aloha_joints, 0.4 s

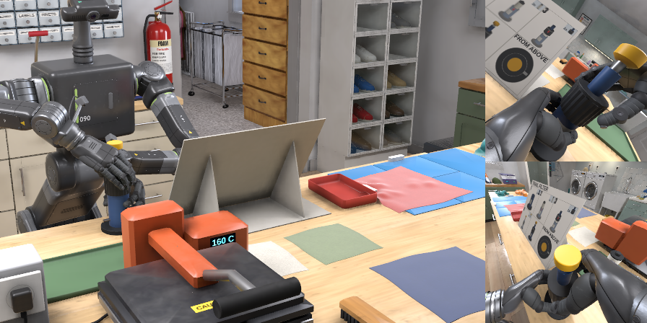R joints 114 57 -110 101 118 -41 17, 505 -162 987, -22 44 -87, 90 43 -1, 78, tips 15 1 125, 21 93 126, 4 94 126, -12 93 121, -28 94 107. L joints 52 6 -78 101 -23 -70 152, 505 -164 911, 51 -81 -29, -85 -53 -1, 45, tips 15 -18 124, 22 -77 125, 4 -80 125, -12 -81 122, -27 -77 109. Torso joints 247. Base. Camera 1957 -902 1539, -74 59 -31, 62 78 0
[0.907, 0.111, -1.367, 1.766, -0.398, -1.226, 2.647, 0.47, 0.015, -0.018, 0.124, 0.022, -0.077, 0.125, 0.004, -0.080, 0.125, -0.012, -0.081, 0.122, -0.027, -0.077, 0.109, 1.982, 0.996, -1.923, 1.760, 2.060, -0.723, 0.292, 0.81, 0.015, 0.001, 0.125, 0.021, 0.093, 0.126, 0.004, 0.094, 0.126, -0.012, 0.093, 0.121, -0.028, 0.094, 0.107, 0.247, 0.000, 0.000, 0.000]

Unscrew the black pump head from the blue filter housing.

[0.902, 0.111, -1.369, 1.763, -0.396, -1.225, 2.650, 0.31, 0.015, -0.055, 0.112, 0.020, -0.057, 0.121, 0.004, -0.068, 0.122, -0.012, -0.075, 0.121, -0.026, -0.074, 0.109, 2.161, 1.017, -2.102, 2.033, 1.335, -0.658, 1.375, 0.80, 0.015, 0.001, 0.125, 0.021, 0.093, 0.126, 0.004, 0.094, 0.126, -0.012, 0.093, 0.121, -0.028, 0.095, 0.107, 0.246, 0.000, 0.000, 0.000]
